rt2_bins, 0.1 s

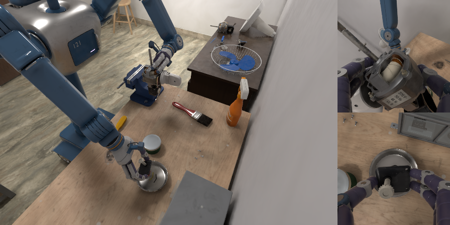R 676 -307 88, 49 15 -86, 33 -94 3, 52, tips 0 -35 145, 12 34 147, -12 34 146. L 552 -34 269, 8 -100 -3, -64 -3 -77, 67, tips 0 46 145, 12 -35 146, -12 -41 146. Camera 889 -551 726, -30 60 -74, 89 46 2

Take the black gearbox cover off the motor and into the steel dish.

0 133 129 123 128 128 128 180 128 128 128 128 128 128 128 128 128 128 128 128 128 128 128 149 128 128 128 128 128 128 128 128 128
